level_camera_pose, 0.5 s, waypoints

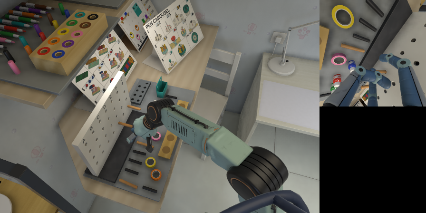R -132 827 498, -44 88 15, -83 -47 29, 38, tips 0 29 102, 23 13 147, -23 13 147. Camera 938, -3 78 62, 100 4 0
R467707375456588515417453529038t500500500i500500500m500500500

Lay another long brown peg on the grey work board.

R456708392452586516419450529039t500499499m499500500
